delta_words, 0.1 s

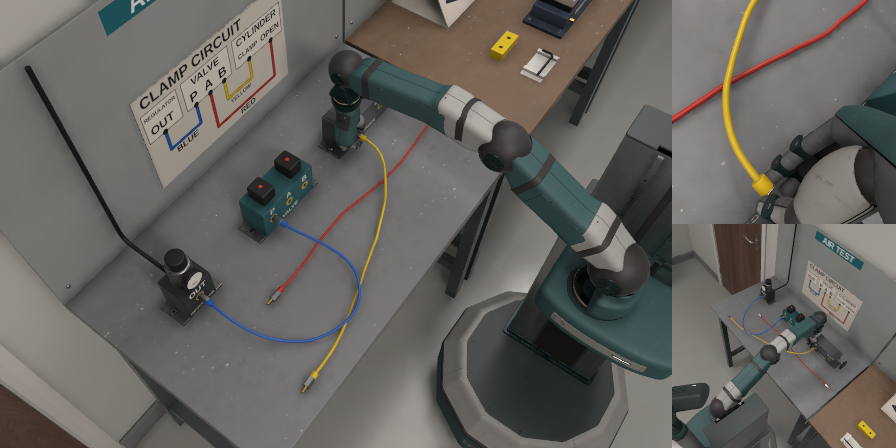R 44 1181 995, 29 80 53, -39 60 -70, 9, tips 18 37 123, 24 61 127, 6 61 126. Base. Camera 1238, -1 85 53, 100 1 0

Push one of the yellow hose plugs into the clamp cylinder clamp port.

R away 1 tipleft 1 close 9t500525489i496476489m499488495 B500500500
